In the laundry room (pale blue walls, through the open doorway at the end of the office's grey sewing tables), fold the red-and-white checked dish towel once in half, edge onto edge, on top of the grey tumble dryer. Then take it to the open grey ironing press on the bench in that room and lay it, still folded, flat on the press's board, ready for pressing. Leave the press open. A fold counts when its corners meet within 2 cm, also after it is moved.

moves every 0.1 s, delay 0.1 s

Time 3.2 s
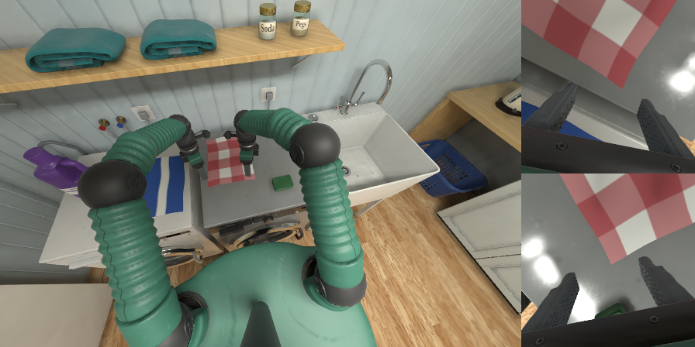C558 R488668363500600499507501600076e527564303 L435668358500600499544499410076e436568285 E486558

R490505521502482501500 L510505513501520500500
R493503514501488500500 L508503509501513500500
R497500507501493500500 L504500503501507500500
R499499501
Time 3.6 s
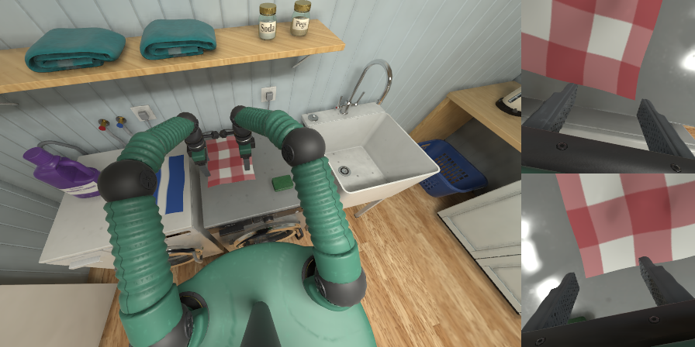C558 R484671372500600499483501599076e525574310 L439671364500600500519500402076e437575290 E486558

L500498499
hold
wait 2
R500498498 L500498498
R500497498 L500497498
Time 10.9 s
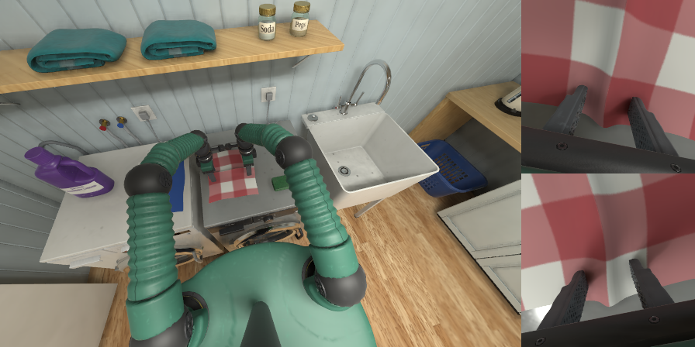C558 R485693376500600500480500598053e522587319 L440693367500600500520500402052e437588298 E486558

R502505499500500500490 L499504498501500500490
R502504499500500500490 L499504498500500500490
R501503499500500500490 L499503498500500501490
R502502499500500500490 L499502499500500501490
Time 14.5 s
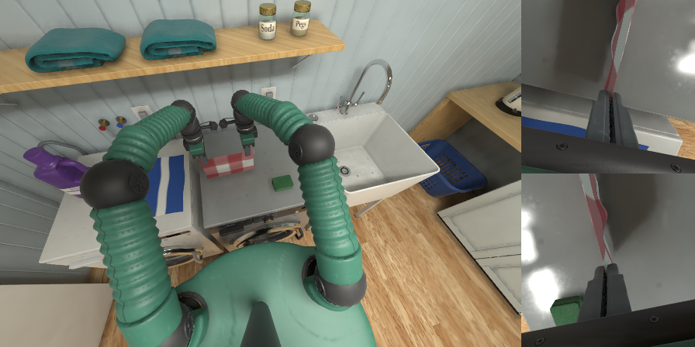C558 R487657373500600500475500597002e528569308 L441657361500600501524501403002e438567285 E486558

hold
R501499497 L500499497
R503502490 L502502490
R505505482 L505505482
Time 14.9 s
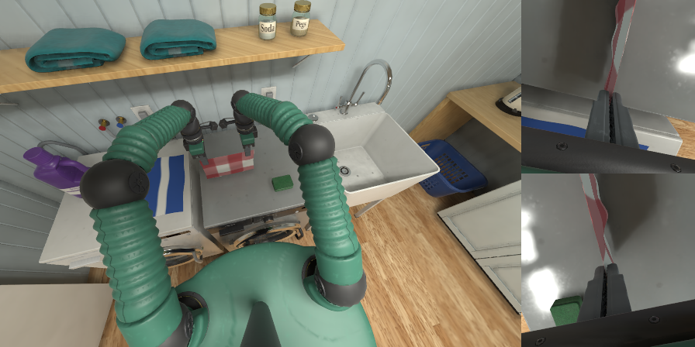C558 R487657373500600500475500597002e528569308 L441657361499600501524501403002e438567284 E486558

R507509473 L508509473
R509512466 L509512466
R511517461 L510518462
R511523460 L511523460
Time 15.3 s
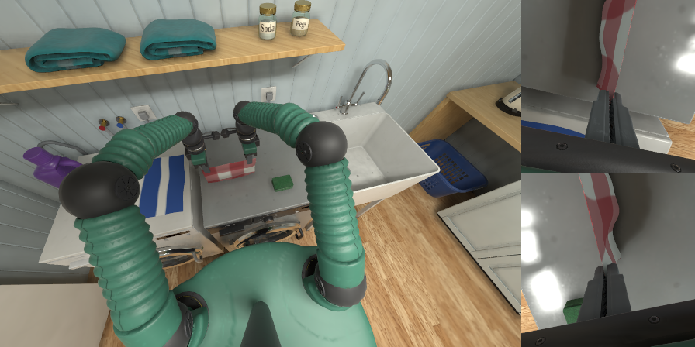C558 R489661363500600501475499597002e530562302 L444661351499600501524501403002e439561278 E486558

R511529460 L511529460
R511533461 L510533461
R510535465 L509536465
R508536469 L508536469
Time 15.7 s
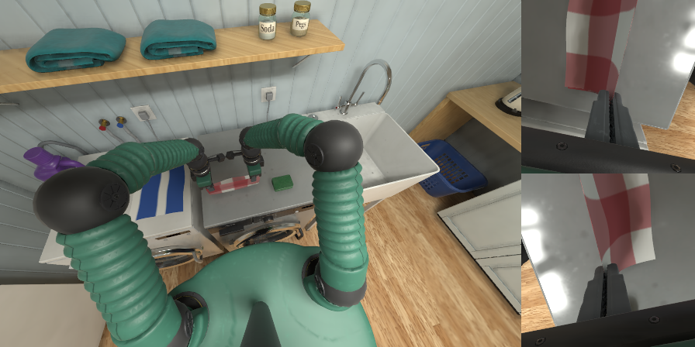C558 R494674346500600501475499597002e532557297 L448674335499600501524501403002e440556273 E486558

R507533476 L506533475
R505528481 L505528481
R503520488 L503519488
R502512493500500500516 L501512493500500500516
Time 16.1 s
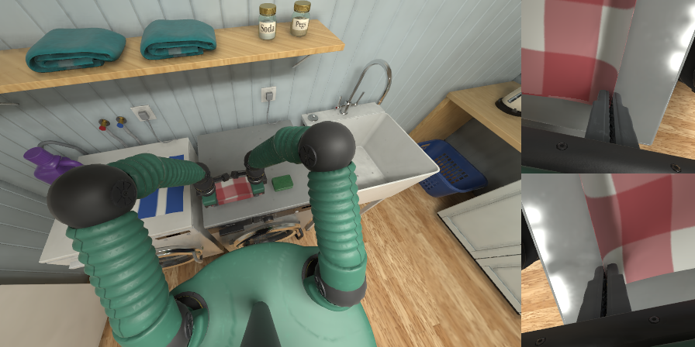C558 R496688336500600500475500597002e529559299 L451688324499600501524501403002e442558276 E486558

R501505497 L501505497
hold
hold
R501497499501500500520 L500498499500500500520
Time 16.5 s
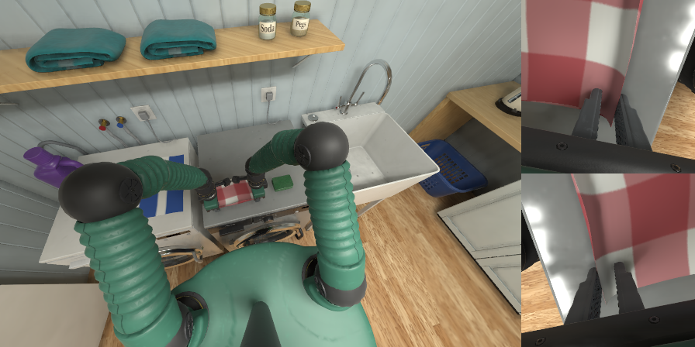C558 R497692334500600500475500597018e528560300 L451692322500600501524501403018e442559278 E486558

R501494497502500500500 L501494497502500500500
R501489494504500501524 L502489494504500501524
R502482491507500502500 L502482491507500502500
R503476489510500503508 L503476490510500503508
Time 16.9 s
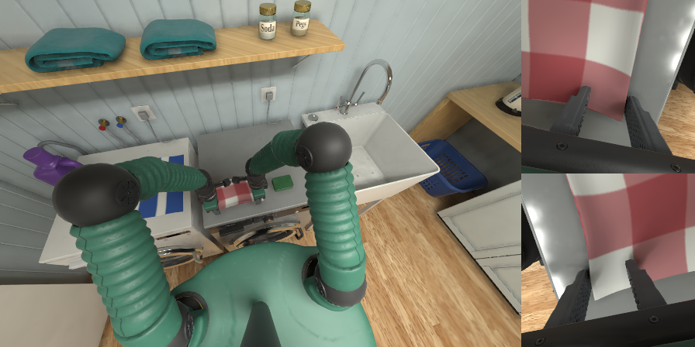C558 R497690333499600503475497597052e529558296 L451690321499600503524504403052e443557275 E486558

R503477490511500503500 L502476491511500503500
R502481493511500502500 L502481493511500503500
R501489497507500501500 L501490497
L501496499502500501500
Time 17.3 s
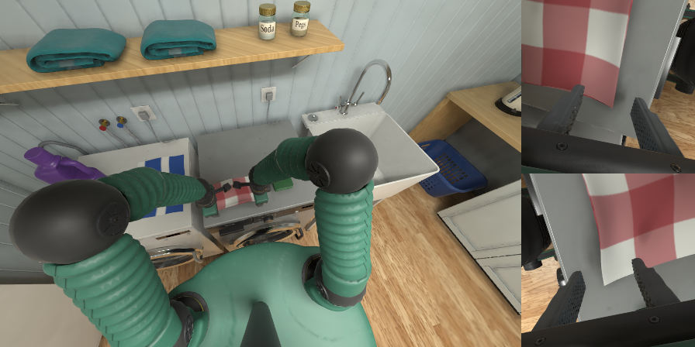C558 R498681330496598518476481595060e529549284 L452681319495598519524520405060e449549264 E486558

hold
L500499500500500500500
L500499499
E498499
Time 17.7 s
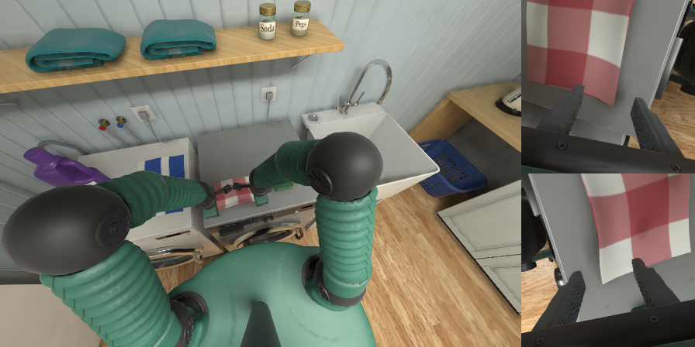C558 R498681330495598520476479595060e529549282 L452681318494598521524521405060e450548262 E486558

E485494
E460484
E428472
E397460
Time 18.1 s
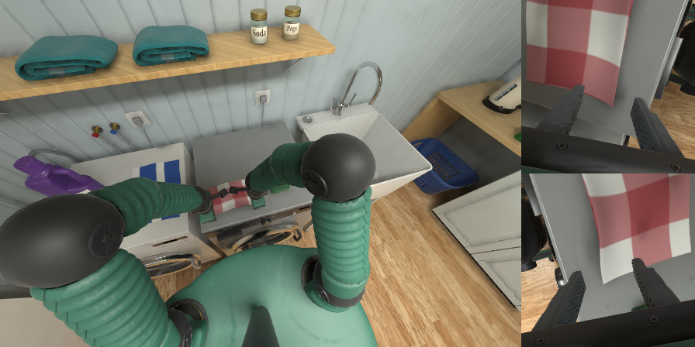C556 R492681329494598520470479593060e526549283 L447681315493598520530521407060e448549259 E482557

E372451
E357445
E353443
E360445
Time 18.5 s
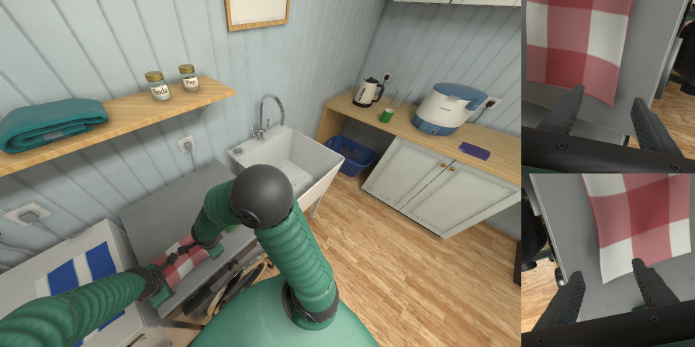C545 R445685310485598515428479566060e497553286 L413685275484598514572521434060e442552227 E453545

E377452
E404462
E438476
hold
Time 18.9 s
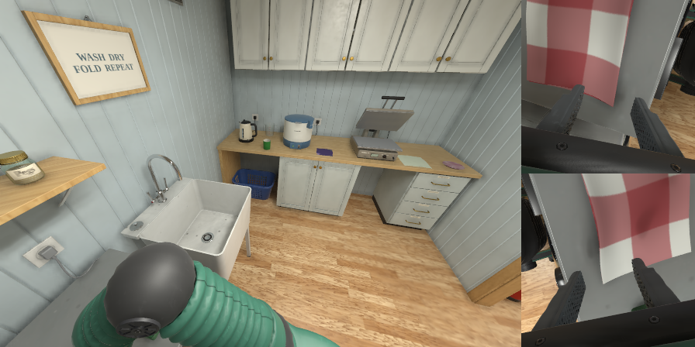C532 R410690265480598504404479517060e467558273 L402690219479598504596521483060e452557194 E420533

hold
hold
hold
hold
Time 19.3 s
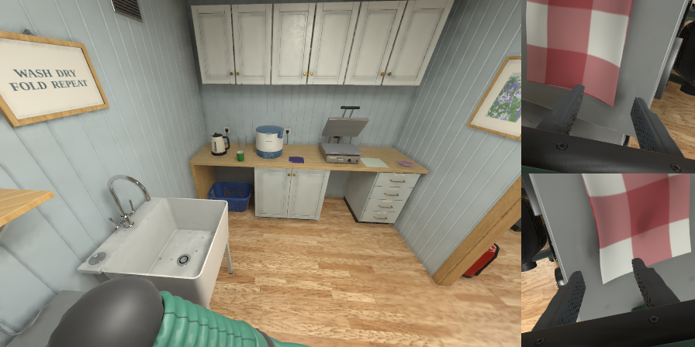C530 R407691255479598502402479506060e462559269 L403691208479598501597521493060e456558188 E414530

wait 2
E507501
E527506
E555513
E587520
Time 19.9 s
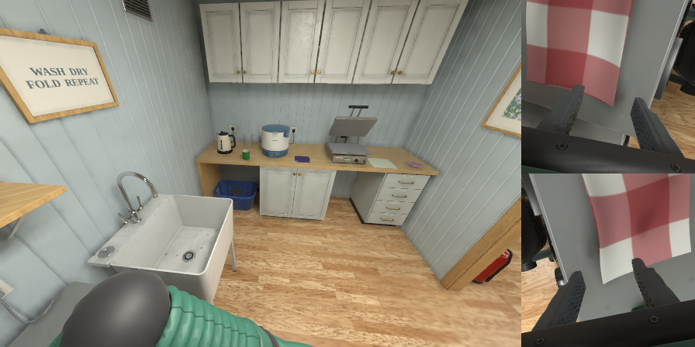C531 R409691261479598503403479513060e464559272 L402691214479598503597521487060e454558191 E418531

E615527
E636532
E650535
E656536
